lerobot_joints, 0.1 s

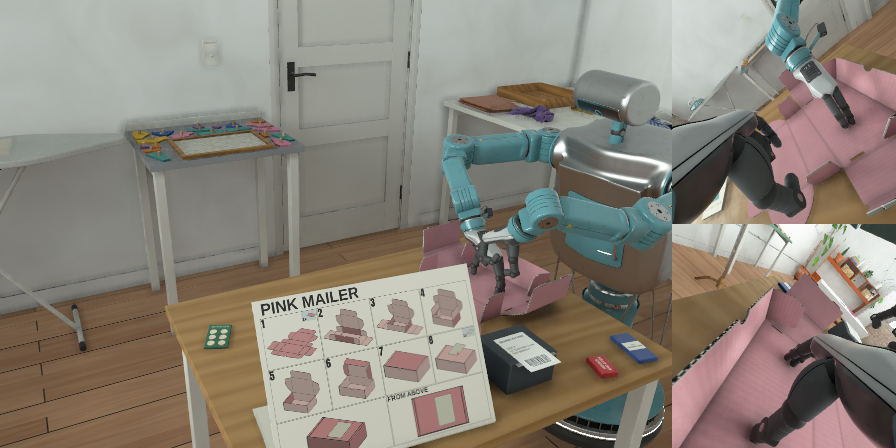R joints 106 25 -99 84 110 -46 -33, 569 -8 15, 1 2 -100, 12 99 3, 96, tips 16 -9 123, 21 106 124, 4 106 125. L joints 104 15 -59 38 97 -87 -59, 686 126 134, 1 0 -100, -15 99 0, 28, tips 16 -17 107, 16 -77 108, 6 -44 74. Torso joints 148. Base. Camera 1643 997 801, -47 -78 -41, -86 51 1
{"right_j1.pos": 105.5, "right_j2.pos": 24.6, "right_j3.pos": -99.0, "right_j4.pos": 84.4, "right_j5.pos": 109.6, "right_j6.pos": -46.0, "right_j7.pos": -33.0, "right_grip.pos": 100, "right_thumb_x.pos": 15.7, "right_thumb_y.pos": -9.3, "right_thumb_z.pos": 122.6, "right_index_x.pos": 21.0, "right_index_y.pos": 106.0, "right_index_z.pos": 124.0, "right_middle_x.pos": 4.2, "right_middle_y.pos": 106.4, "right_middle_z.pos": 125.4, "left_j1.pos": 103.9, "left_j2.pos": 15.2, "left_j3.pos": -59.3, "left_j4.pos": 38.5, "left_j5.pos": 96.5, "left_j6.pos": -86.9, "left_j7.pos": -58.7, "left_grip.pos": 29, "left_thumb_x.pos": 15.8, "left_thumb_y.pos": -17.0, "left_thumb_z.pos": 106.8, "left_index_x.pos": 16.2, "left_index_y.pos": -76.7, "left_index_z.pos": 107.8, "left_middle_x.pos": 5.7, "left_middle_y.pos": -43.7, "left_middle_z.pos": 73.9, "t1.pos": 148.0, "forward.pos": 0.0, "left.pos": 0.0, "turn_left.pos": 0.0}

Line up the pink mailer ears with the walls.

{"right_j1.pos": 105.0, "right_j2.pos": 23.8, "right_j3.pos": -99.7, "right_j4.pos": 83.5, "right_j5.pos": 109.5, "right_j6.pos": -46.7, "right_j7.pos": -33.3, "right_grip.pos": 100, "right_thumb_x.pos": 15.6, "right_thumb_y.pos": -7.7, "right_thumb_z.pos": 123.0, "right_index_x.pos": 20.9, "right_index_y.pos": 105.9, "right_index_z.pos": 124.0, "right_middle_x.pos": 5.1, "right_middle_y.pos": 107.5, "right_middle_z.pos": 126.3, "left_j1.pos": 105.3, "left_j2.pos": 12.0, "left_j3.pos": -59.4, "left_j4.pos": 31.2, "left_j5.pos": 96.0, "left_j6.pos": -86.9, "left_j7.pos": -63.2, "left_grip.pos": 30, "left_thumb_x.pos": 15.7, "left_thumb_y.pos": -17.1, "left_thumb_z.pos": 106.7, "left_index_x.pos": 16.2, "left_index_y.pos": -76.7, "left_index_z.pos": 107.7, "left_middle_x.pos": 5.7, "left_middle_y.pos": -43.7, "left_middle_z.pos": 74.0, "t1.pos": 147.5, "forward.pos": -0.1, "left.pos": 0.0, "turn_left.pos": 0.0}
